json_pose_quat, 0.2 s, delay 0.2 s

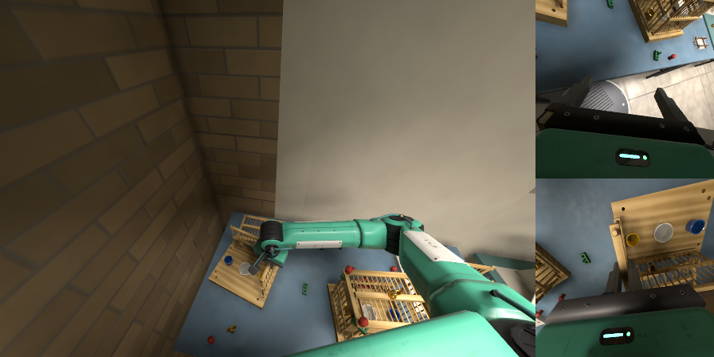R 439 -77 202, 4 1 -100, 57 82 3, 11. L 114 16 168, 30 -66 -69, -70 -64 32, 110. Base. Head -10 40. Camera 136 -14 892, 75 -13 -65, -17 -98 0
{"right": {"position": [0.439, -0.077, 0.202], "rotation": [0.016, 0.301, 0.954, 0.011], "gripper": 0.011}, "left": {"position": [0.114, 0.016, 0.168], "rotation": [0.285, 0.863, -0.313, 0.275], "gripper": 0.110}, "base": [0.000, 0.000, 0.000], "head": [-0.176, 0.700]}

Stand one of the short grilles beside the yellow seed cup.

{"right": {"position": [0.439, -0.076, 0.195], "gripper": 0.000}, "left": {"position": [0.114, 0.015, 0.168]}}
